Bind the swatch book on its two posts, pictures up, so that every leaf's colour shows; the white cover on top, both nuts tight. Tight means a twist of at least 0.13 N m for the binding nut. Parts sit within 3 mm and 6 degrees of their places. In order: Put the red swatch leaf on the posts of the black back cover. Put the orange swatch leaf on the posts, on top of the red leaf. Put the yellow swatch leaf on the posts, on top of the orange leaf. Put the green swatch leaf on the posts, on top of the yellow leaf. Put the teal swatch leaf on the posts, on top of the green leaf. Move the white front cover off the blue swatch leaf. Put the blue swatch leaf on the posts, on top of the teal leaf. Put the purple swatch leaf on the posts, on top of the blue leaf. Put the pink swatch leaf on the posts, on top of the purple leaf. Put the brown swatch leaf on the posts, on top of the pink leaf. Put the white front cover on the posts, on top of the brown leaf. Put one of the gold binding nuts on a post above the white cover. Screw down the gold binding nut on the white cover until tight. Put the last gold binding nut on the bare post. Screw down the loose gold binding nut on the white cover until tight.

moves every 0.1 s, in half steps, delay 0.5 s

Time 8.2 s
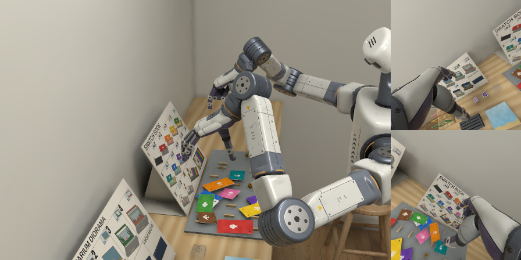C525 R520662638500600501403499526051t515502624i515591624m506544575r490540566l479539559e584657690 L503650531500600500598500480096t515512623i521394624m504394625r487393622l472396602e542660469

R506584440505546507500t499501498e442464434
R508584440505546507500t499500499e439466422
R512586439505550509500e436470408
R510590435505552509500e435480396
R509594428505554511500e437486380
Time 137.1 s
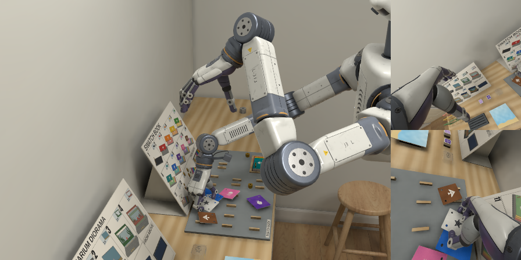C525 R505748622528595509437526427032t515514612i516578610m506544568r490540560l479539555e579671659 L503616531500600500598500480096t515512623i521394624m504394625r487393622l472396602e542626469

R500472500
R500482500m500501499r499501499l500501499
hold
hold
Rr500502499
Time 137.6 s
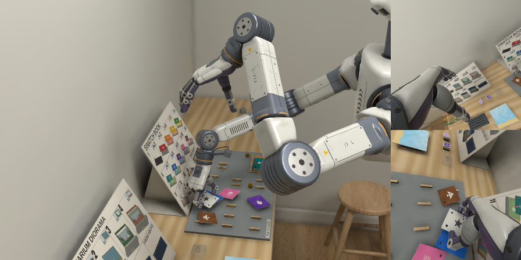C525 R505743622528596509437526427032t515513611i516578609m506544564r491541557l479541552e579669661 L503616531500600500598500480096t515512623i521394624m504394625r487393622l472396602e542626469

hold
R502494500
R502486502
R509478513500504502500
R519474528498512504500
R538478550493520507500e559496574
R552490571491528509500
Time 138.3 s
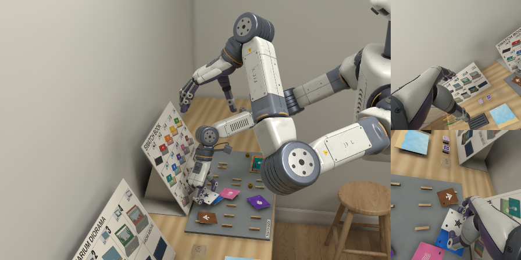C525 R505741622528595509437526427033t515513611i516578609m506545563r490543556l478542551e579669663 L503616531500600500598500480096t515512623i521394624m504394625r487393622l472396602e542626469

R566498589489534511500
R573498599485538511500
R575496601485540511500
R571498595485538509500
R563504582487532507500
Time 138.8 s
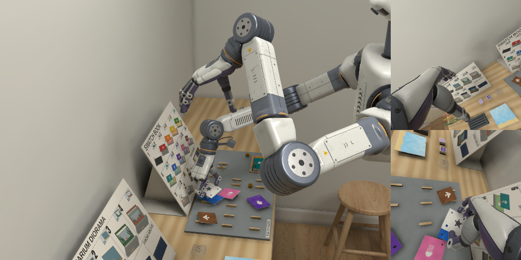C525 R510736629525597505430522432033t515513611i516578609m506545563r490543556l478542551e590668676 L503616531500600500598500480096t515512623i521394624m504394625r487393622l472396602e542626469

R552510571487528505500
R537524554490520503500
R523538532494512501500
R513546515498506500500
R506542505e497512492
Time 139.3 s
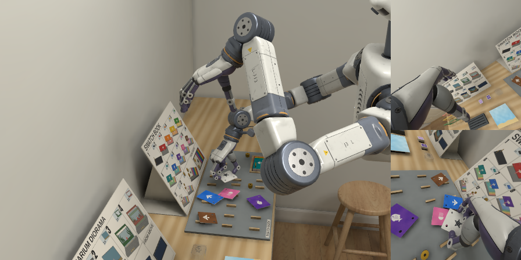C525 R527735651515598487410508457033t515513611i516578609m506545563r490543556l478542551e618665694 L503616531500600500598500480096t515512623i521394624m504394625r487393622l472396602e542626469

R502536500e493510491
R500528500
R500522500
R500514498
R500508500
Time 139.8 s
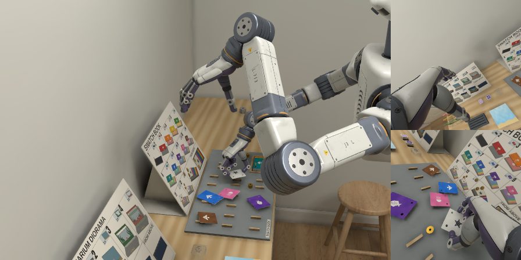C525 R534742661511597479405504468033t515513611i516578609m506545563r490543556l478542551e625665695 L503616531500600500598500480096t515512623i521394624m504394625r487393622l472396602e542626469

hold
R500502500
hold
hold
Rt500504500i500497499
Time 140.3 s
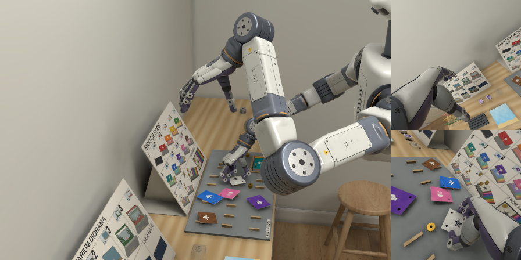C525 R534748661511597480405504468033t515513611i516578609m506545563r490543556l478542551e624667693 L503616531500600500598500480096t515512623i521394624m504394625r487393622l472396602e542626469

Rt500500501i500499500
Rt500498503i500502504
Rt500496506i500504507
Rt499496507i500505508
hold
Rt500499502i500502503m500500501
Rt498500500m500500502r500499501l500499501
R500496500t500499499
R500486498i500503501
R498468498r500500501
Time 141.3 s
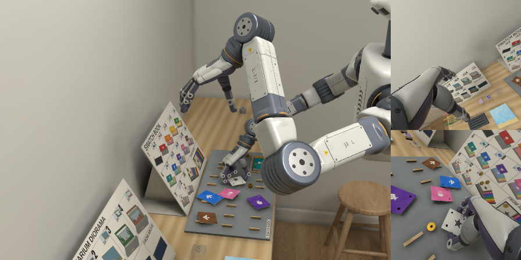C525 R534749661511597480405504468039t515509618i516583617m506545563r490543556l478542551e624667693 L503616531500600500598500480096t515512623i521394624m504394625r487393622l472396602e542626469

R496446498m500499504r500498503l500500502
R491440489500494502500t501502500i499500500m500499509r500498509l501498508
R478448478500486504500t501505500i500495500m500499507r500499507l501499506
R462468460500476504500t500501500i499499500m500500505r500500506l501499505
R443486444501468506500t500503500i500496500m500500501r500501501l500500501
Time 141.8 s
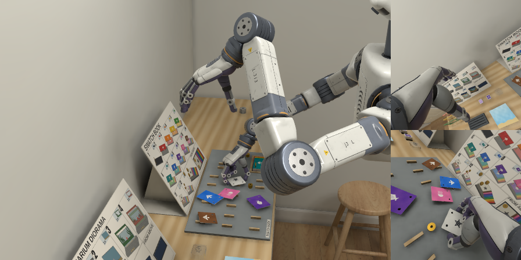C525 R534747660511597480405504468041t514508618i516584619m506545565r490542557l478541552e624666694 L503616531500600500598500480096t515512623i521394624m504394625r487393622l472396602e542626469

R430496433501460506500t500506499i500495499m500500497r500500497l500501498
R422498426501456508500t500507499i501493499r500500497l501500497
R426496429501458508500m500500497r500500497l501501497
R438498436501464506500m500500497r500500497l501501498
R451502449502472504500m500500497l500500498
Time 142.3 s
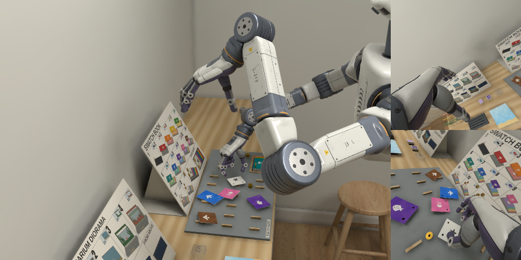C525 R529735655511598481409502458037t515511618i515582619m506543573r490540565l479539559e618665693 L504616531500600500598500480096t515512623i521394624m504394625r487393622l472396602e542626469

R461508462502478504500m500500497r500500497l500500498
R474516475502484504500m500500497r500500497l500500498
R485520485m500500497l500501498
R493520493500496500500t500501498i500499497m500500497r500501498l500501498
R496514498t500494496i499508497m500500506r500500506l500499505
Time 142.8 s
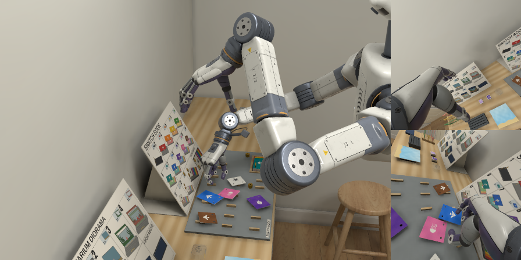C525 R512735639511598486428498430026t515518617i516576618m506543569r490540561l479540555e598670679 L503616531500600500598500480096t515512623i521394624m504394625r487393622l472396602e542626469

Rt501491499i499509498
R500502500t501492500i499508500
Rm500500505
Rt500498501r500500502l500500502
Rt498500500
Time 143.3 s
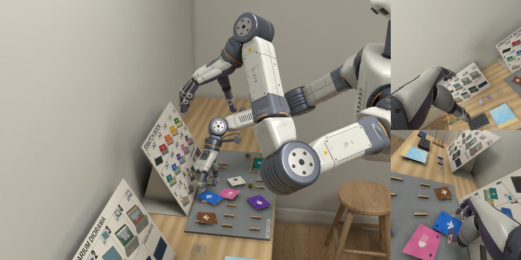C525 R507739634511599488436497423025t515519616i516575617m506543564r491541557l479541552e592672673 L503616531500600500598500480096t515512623i521394624m504394625r487393622l472396602e542626469

Rt499500500
hold
R500502500
R500512500
R500522500
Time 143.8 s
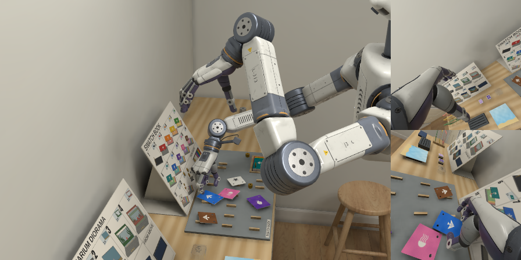C525 R507740634511599487436497423039t516509616i515584616m506543574r491540565l478539559e592672673 L503616531500600500598500480096t515512623i521394624m504394625r487393622l472396602e542626469

R500528500502500500500
R500530498
R500528498
R500524500
R500518502
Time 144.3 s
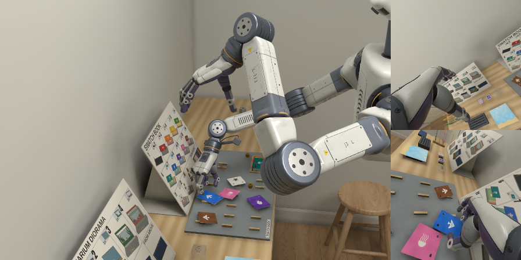C525 R507742634511599487436497423039t515510615i515584616m506543574r491540566l478539559e592673672 L503616531500600500598500480096t515512623i521394624m504394625r487393622l472396602e542626469

R500512500
hold
Ri500501501
hold
Rt501505493i501496493
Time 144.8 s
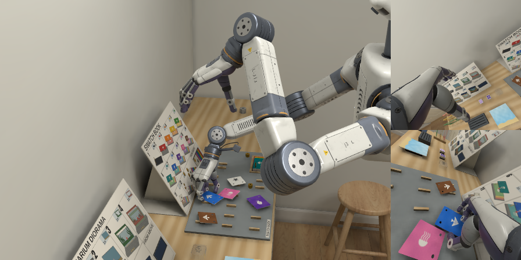C525 R507747634510599488436497423039t515510615i515583616m506543574r491540566l478539559e591675669 L503616531500600500598500480096t515512623i521394624m504394625r487393622l472396602e542626469

hold
Rt501505493i501495493
Rt499501501i499499501
Rt499503502i500496502m500500498r500500499l501500499
Rt499505502i500493501m500500497r500500497l501500497
Rt500503501i501496500m500500497
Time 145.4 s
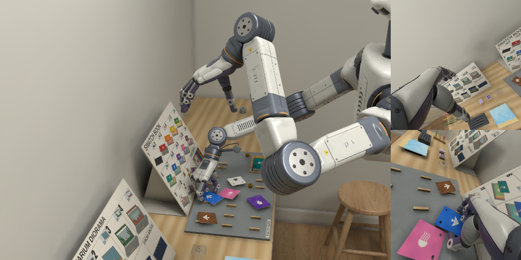C525 R507749634510599488436497423033t516513610i516580610m506543574r491540566l478539559e591675669 L503616531500600500598500480096t515512623i521394624m504394625r487393622l472396602e542626469

Rt500503500i501496499m500500497r500500497
R500502502m500500497r499500497l500500498
R500498502m500500497e497494508
R500494502
R500488500t500504499m500501498r500501499l500501499
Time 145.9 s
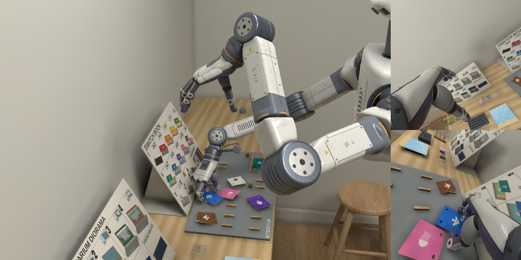C525 R507748634511599488436498423032t515514611i515579611m506543572r491540563l479539557e591675669 L503616531500600500598500480096t515512623i521394624m504394625r487393622l472396602e542626469

R500480500
R502474500t500506499i500495498m500501498r500501498l500501498
R502472502i501494498m500500497r500501498l500501498
R500470500m500500497r500501498
R500476500t500507499r500501498l500501498
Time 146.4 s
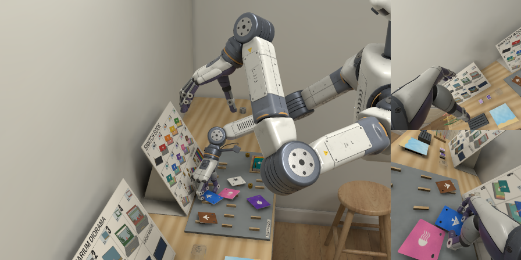C525 R507747634511599488436498423032t516514611i516579611m506543568r490540560l479540555e590674670 L503616531500600500598500480096t515512623i521394624m504394625r487393622l472396602e542626469

Rm500501498
Rr500501498
hold
hold
R500490502
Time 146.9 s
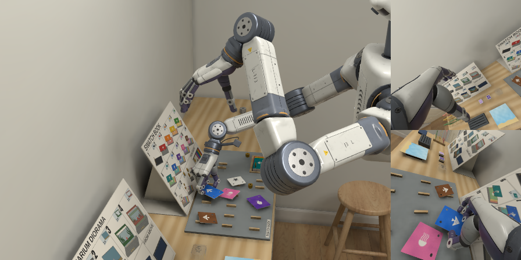C525 R507741634510599488436498423032t516514611i516579610m506544564r490542558l478541552e592672673 L503616531500600500598500480096t515512623i521394624m504394625r487393622l472396602e542626469

R503480506500504500500
R516472522500510500500
R535476537500518500500
R557484558502530500500
R576492573502540500500
R586498586502546500500
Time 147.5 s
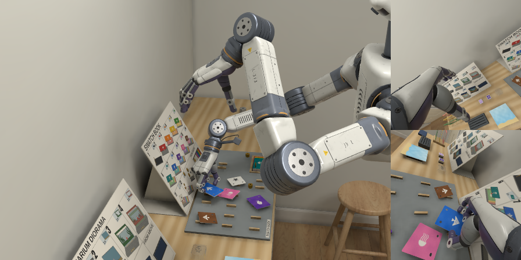C525 R507738634510599488435498424033t516514611i516579610m506545563r490542556l478542551e592671675 L503616531500600500598500480096t515512623i521394624m504394625r487393622l472396602e542626469

R590500591500546500500e612458569
R590500593500548498500
R588502593500548498500
R588502591500548500500
R590504591498548500500
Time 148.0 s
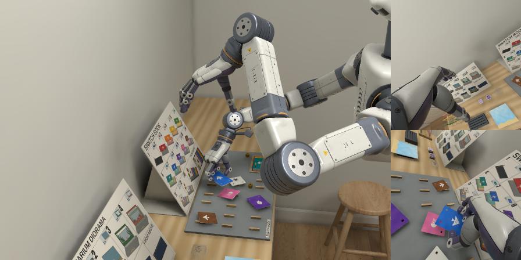C525 R521735649507599488417499444033t516514611i516579610m506545563r490542556l478542551e612667690 L503616531500600500598500480096t515512623i521394624m504394625r487393622l472396602e542626469

R584504586498546498500
R579504582498544498500
R570500573498538498500
R560500566498532498500
R547504553498526500500
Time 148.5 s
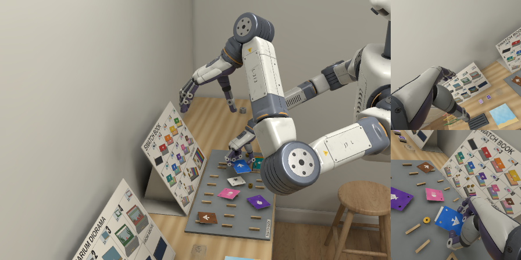C525 R543735672501599486402499481033t516514611i516579610m506545563r490542556l478542551e637653702 L503616531500600500598500480096t515512623i521394624m504394625r487393622l472396602e542626469

R535510537498520500500
R524514524498514500500
R513518513500508498500
R505516507
R502512502
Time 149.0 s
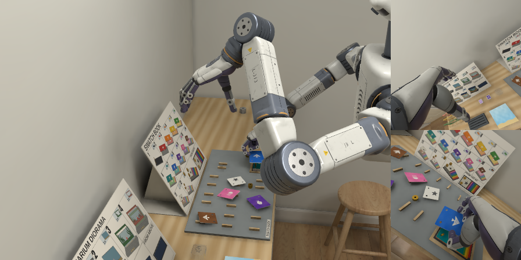C525 R559736689498599484401500512033t516514611i516579610m506545563r490542556l478542551e649640706 L503616531500600500598500480096t515512623i521394624m504394625r487393622l472396602e542626469

R500506502
hold
hold
hold
R500502500498500502500
